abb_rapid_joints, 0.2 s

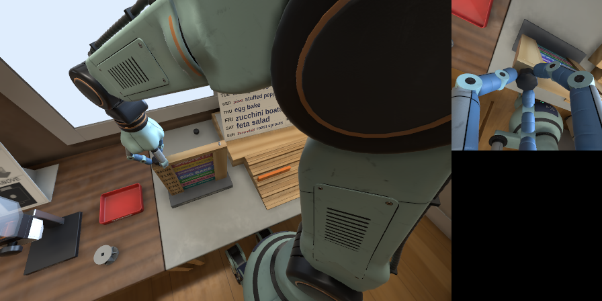R joints -35 8 102 -6 63 136, 363 243 274, 1 0 -100, -16 -99 0, 29, tips 0 -23 145, 23 5 145, -17 13 145. Torso joints 255. Base. Camera 39 179 692, 52 -25 -82, -43 -90 0
MoveAbsJ [-34.7,8.0,101.9,-6.1,62.6,136.0], vmax, fine, tool0;
g_MoveTo 28.9;
Set_thumb [0.0,-22.8,145.4];
Set_index [23.1,5.1,145.1];
Set_middle [-16.8,12.5,144.7];
Set_torso [255.0];
Set_base [0.0,0.0,0.0];

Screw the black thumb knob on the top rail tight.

MoveAbsJ [-34.6,8.0,101.9,-6.1,62.6,136.2], vmax, fine, tool0;
g_MoveTo 60.6;
Set_thumb [0.0,-38.8,146.4];
Set_index [37.1,18.1,146.1];
Set_middle [-31.4,19.0,145.8];
Set_base [0.1,0.0,0.0];
